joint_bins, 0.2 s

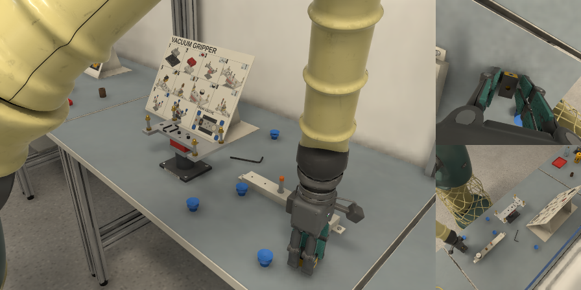R joints 149 36 -23 124 -53 -19 109, 491 -530 27, 0 0 -100, -99 12 0, 40. Torso joints 642. Camera -61 -647 576, 76 44 -48, 50 -87 -1

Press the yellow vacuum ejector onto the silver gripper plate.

128 128 128 128 128 128 128 22 128
